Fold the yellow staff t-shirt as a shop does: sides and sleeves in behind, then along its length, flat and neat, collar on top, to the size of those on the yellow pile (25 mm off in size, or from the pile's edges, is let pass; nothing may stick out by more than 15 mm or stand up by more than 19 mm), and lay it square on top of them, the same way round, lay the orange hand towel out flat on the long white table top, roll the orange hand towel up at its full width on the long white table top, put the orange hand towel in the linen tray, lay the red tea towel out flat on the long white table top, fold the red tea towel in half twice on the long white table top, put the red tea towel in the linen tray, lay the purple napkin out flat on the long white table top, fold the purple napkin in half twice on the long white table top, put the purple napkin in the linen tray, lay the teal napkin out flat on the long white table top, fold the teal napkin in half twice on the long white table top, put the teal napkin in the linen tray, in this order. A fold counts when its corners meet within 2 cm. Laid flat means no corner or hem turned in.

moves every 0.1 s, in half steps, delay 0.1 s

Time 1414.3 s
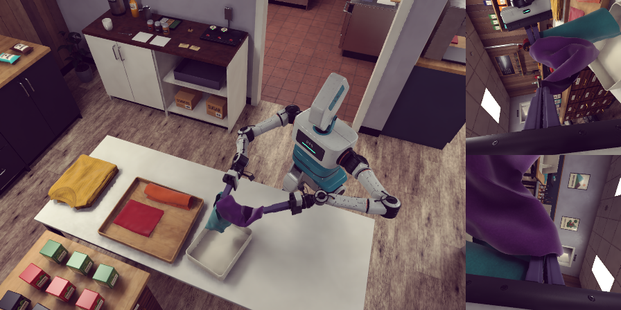C550 R485834443461517410493402484004e521848574 L537828435402514483513599502001e676817434

hold
hold
hold
hold
hold
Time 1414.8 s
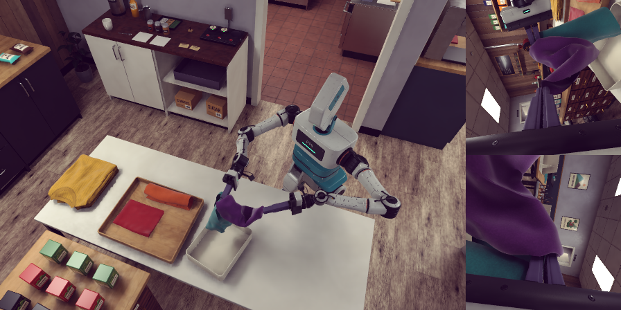C550 R485834443461517410493402484004e521848574 L537828435402514483513599502001e676817434

hold
hold
hold
hold
L522522496500498498500
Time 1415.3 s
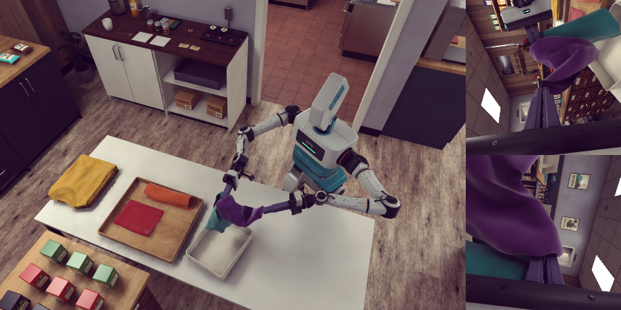C550 R485834443461517410493402484004e521848574 L537828435402514483513599502001e676817434

L542542491500496496500
L552550489
L552548489500498496500
L550548489502496494500
L548548491502496494500
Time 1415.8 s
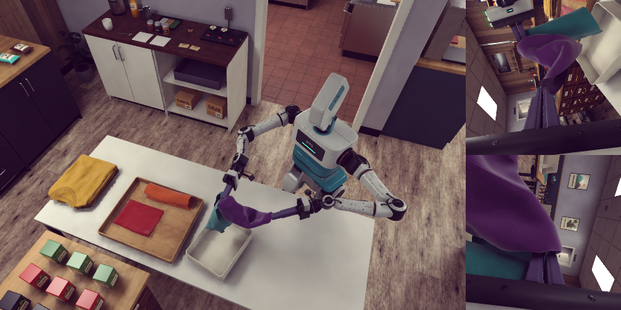C550 R485834443461517410493402484004e521848574 L551841432404517480517599503001e689826436

L550550491
L546548491502498496500
L522546496502498490500
L494546504502498486500
R498500500 L482546506502500486500e472480488
